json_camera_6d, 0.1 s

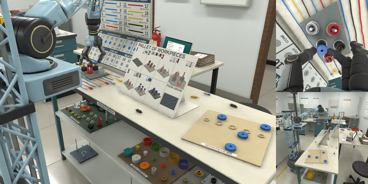R -297 -218 1675, -1 92 40, -98 7 -19, 34, tips 0 -29 176, 30 97 176, 0 28 178, -30 97 176. Base. Camera 566, -1 -91 -41
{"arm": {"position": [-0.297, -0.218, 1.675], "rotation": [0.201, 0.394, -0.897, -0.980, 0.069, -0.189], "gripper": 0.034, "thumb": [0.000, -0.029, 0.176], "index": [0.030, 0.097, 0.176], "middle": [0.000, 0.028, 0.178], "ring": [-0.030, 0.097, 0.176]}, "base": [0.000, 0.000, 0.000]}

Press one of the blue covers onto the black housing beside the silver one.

{"arm": {"position": [-0.298, -0.215, 1.677], "rotation": [0.201, 0.394, -0.897, -0.980, 0.069, -0.189], "gripper": 0.019, "thumb": [0.000, -0.022, 0.174], "index": [0.030, 0.097, 0.176], "middle": [0.000, 0.018, 0.175], "ring": [-0.030, 0.097, 0.176]}, "base": [0.000, 0.000, 0.000]}
